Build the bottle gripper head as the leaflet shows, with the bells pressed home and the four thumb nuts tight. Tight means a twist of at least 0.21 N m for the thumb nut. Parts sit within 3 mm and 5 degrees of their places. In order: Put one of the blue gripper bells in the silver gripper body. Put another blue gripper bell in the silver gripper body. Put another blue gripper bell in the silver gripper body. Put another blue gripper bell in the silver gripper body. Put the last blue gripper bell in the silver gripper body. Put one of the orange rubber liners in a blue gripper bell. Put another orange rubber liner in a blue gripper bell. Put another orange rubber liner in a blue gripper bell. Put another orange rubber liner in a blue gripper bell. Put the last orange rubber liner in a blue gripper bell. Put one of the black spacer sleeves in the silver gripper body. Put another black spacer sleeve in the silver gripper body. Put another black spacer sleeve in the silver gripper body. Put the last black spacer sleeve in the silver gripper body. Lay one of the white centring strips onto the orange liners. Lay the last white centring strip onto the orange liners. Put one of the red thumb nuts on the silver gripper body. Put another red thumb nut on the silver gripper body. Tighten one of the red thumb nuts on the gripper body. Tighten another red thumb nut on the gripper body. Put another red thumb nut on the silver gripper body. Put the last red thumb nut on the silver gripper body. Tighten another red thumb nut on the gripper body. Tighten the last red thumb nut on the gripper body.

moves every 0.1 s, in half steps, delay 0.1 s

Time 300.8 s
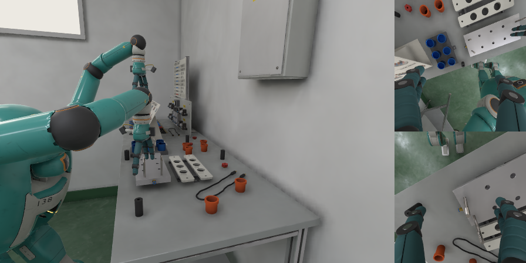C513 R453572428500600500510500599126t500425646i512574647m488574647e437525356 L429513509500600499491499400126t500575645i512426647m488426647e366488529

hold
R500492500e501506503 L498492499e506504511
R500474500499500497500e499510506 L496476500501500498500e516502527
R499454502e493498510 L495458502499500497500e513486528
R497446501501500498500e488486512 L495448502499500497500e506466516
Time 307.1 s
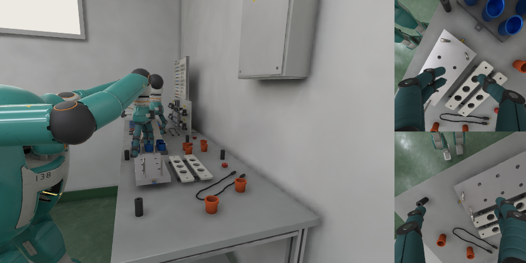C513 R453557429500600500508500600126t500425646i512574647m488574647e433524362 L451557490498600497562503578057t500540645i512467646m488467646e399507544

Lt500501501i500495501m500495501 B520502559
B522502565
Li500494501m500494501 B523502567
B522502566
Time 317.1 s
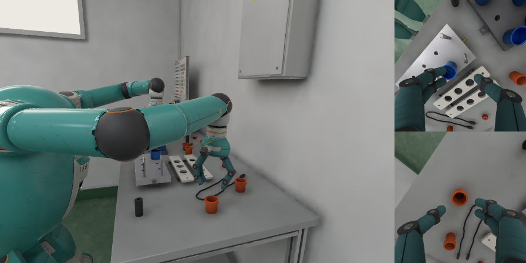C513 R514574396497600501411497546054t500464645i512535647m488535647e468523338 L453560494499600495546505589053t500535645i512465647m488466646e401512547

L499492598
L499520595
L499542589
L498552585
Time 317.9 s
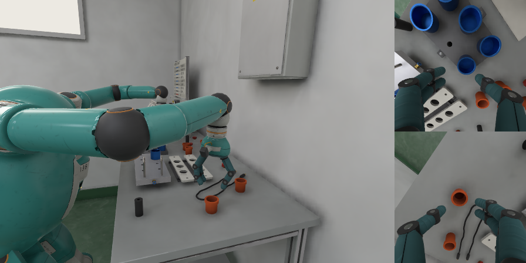C513 R514574396497600501411497546054t500464645i512535647m488535647e468523338 L451571531498600495545505589055t500537645i512465647m488464646e382516556

hold
L500500500
hold
L500504500
L500522500
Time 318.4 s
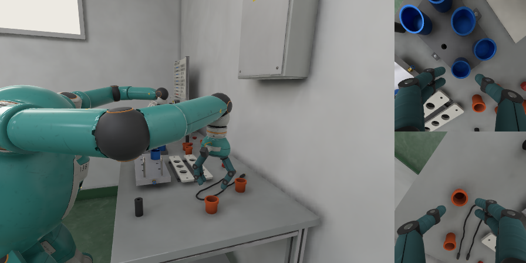C513 R514574396497600501411497546054t500464645i512535647m488535647e468523338 L452573534499600496545504589055t500537645i512465647m488464646e381517557

L500540500501502501500e503506500
L500542500
L501532499
L499532499
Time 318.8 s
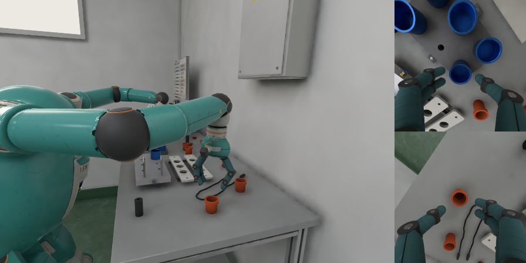C513 R514574396497600501411497546054t500464645i512535647m488535647e468523338 L452580534498600496546504589055t500537645i512465647m488464646e382519557

L499528501t500496500i500504500m500504500
L500518500t500488500i500512500m500512500
Lt500493499i500505499m500505499
Lt500498500i500502500m500502500
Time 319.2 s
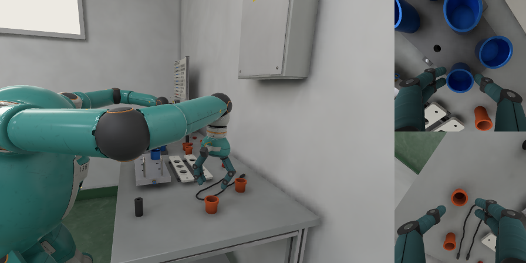C513 R514574396497600501411497546054t500464645i512535647m488535647e468523338 L452585534498600496546504589043t500530645i512471647m488470647e382520557

Lt500496499i500504499m500503499
Lt500484496i500513498m500513498
Lt500473490i500521494m500521494
Lt500471488i500523493m500523493
Lt500471488i500523493m500523493
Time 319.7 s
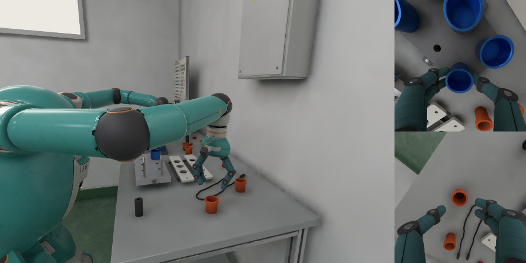C513 R514574396497600501411497546054t500464645i512535647m488535647e468523338 L452585534498600496546504589038t500528645i512473646m488473646e382520557

L500494500
L499466499
L498436491
L493420468
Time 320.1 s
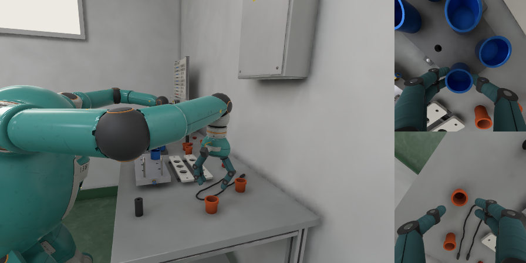C513 R514574396497600501411497546054t500464645i512535647m488535647e468523338 L451580533498600496546504589037t500527644i512473646m488473646e381518557

L486422445
L483428427
L480432418500500500500
L479432414
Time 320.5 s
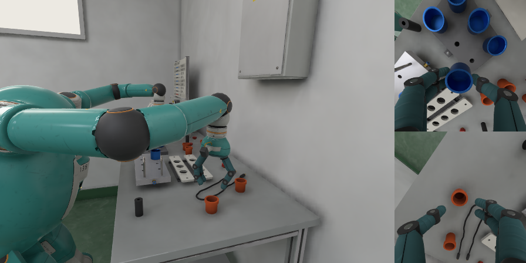C513 R514574396497600501411497546054t500464645i512535647m488535647e468523338 L449565523498600497546504589037t500527644i512473646m488473646e383513556

L479436414
L478446410e532470479
L477464408
L475494404497498500500
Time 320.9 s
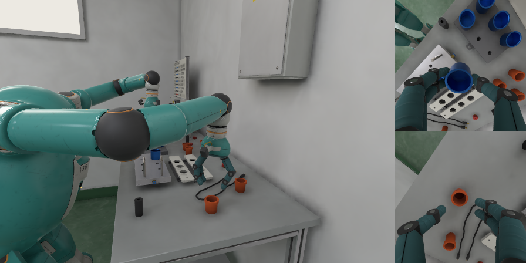C513 R514574396497600501411497546054t500464645i512535647m488535647e468523338 L444552503498600497546503589037t500527644i512473646m488473646e389507552

L475526404
L479556420
L484576437
L488580457
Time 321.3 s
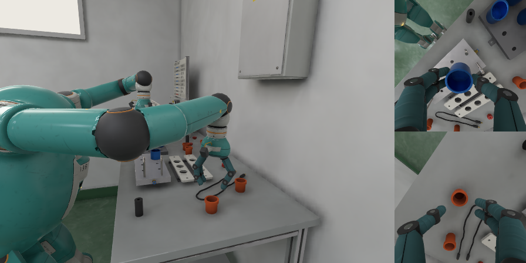C513 R514574396497600501411497546054t500464645i512535647m488535647e468523338 L439559482499600497545504589037t500527644i512473646m488473646e401510546

L494566476499502499500
L498538489
hold
L500500500
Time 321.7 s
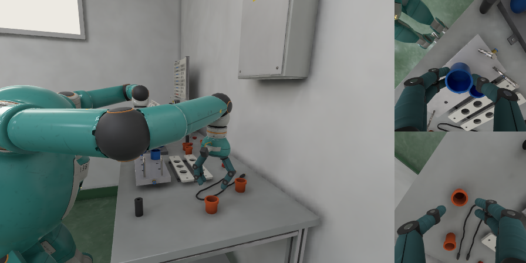C513 R514574396497600501411497546054t500464645i512535647m488535647e468523338 L438570477499600497546504589037t500527644i512473646m488473646e404514545

hold
L500502500
L500512503501500504500
L500522503503500506500
L500522503
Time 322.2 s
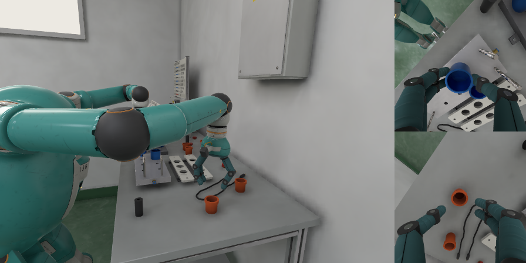C513 R514574396497600501411497546054t500464645i512535647m488535647e468523338 L438572477497600497546504589037t500527644i512473646m488473646e405516545

L499516501501500501500
L500514500
L500514500
L500508500
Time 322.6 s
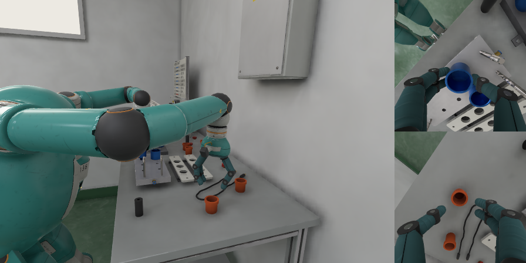C513 R514574396497600501411497546054t500464645i512535647m488535647e468523338 L438576477496600498546504589037t500527644i512473646m488473646e405517545

hold
hold
L499514501
L499526501t500472489i500524492
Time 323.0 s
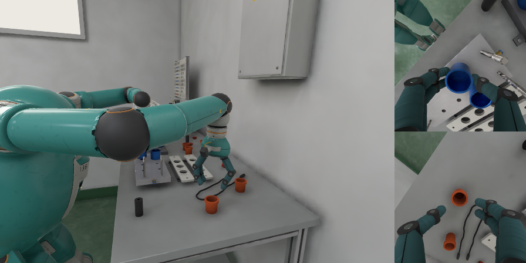C513 R514574396497600501411497546054t500464645i512535647m488535647e468523338 L438576477496600498546504589037t500527644i512473646m488473646e405518545

L499532501e503510500
L499534501
L499526501
hold
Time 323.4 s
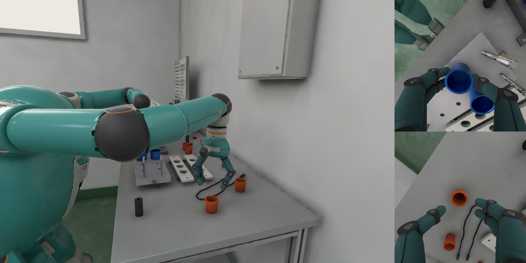C513 R514574396497600501411497546054t500464645i512535647m488535647e468523338 L438579477497600498546504589037t500527644i512473646m488473646e405519545

L499516501
L499508501
L499500501
L499494501
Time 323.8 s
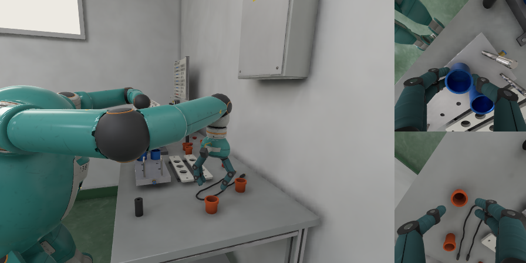C513 R514575396497600501411497546054t500464645i512535647m488535647e469524338 L438579477496600497546504589037t500527644i512473646m488473646e406519545

L497494500
hold
hold
hold
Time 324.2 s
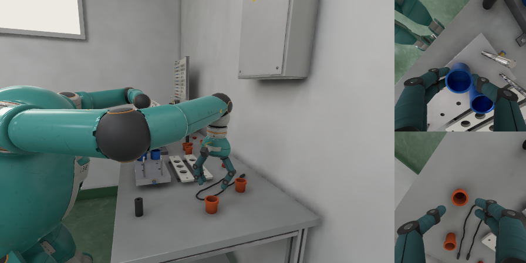C513 R514574396497600501411497546054t500464645i512535647m488535647e469523338 L438579477496600498546504589037t500527645i512473646m488473646e406518545

L500500500
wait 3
L499496501t500475491i500520494m500520494
Lt500489497i500508498m500508498
Lt500501500i500499500m500499500
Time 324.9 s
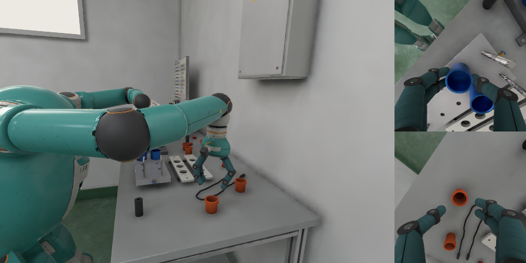C513 R514574396497600501411497546054t500464645i512535647m488535647e468523338 L438579477496600498546504589037t500527645i512473646m488473646e406518545

L499492501t500502500i500498500m500498500
L499468501t500503500i500497500m500497500
L498442504t500500499i500500499m500501500
L493424517t500503500i500497500m500498500
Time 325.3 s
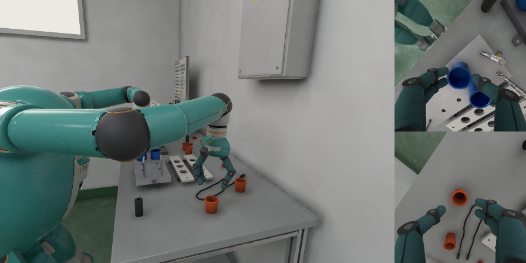C513 R514574396497600501411497546054t500464645i512535647m488535647e469523338 L438574478496600498546504589043t500530645i512470646m488469646e405517545

L487422533t500506500i500494500m500495500
L479438557499500499500t500506501
L470462575t500505501m500496500
L466488585
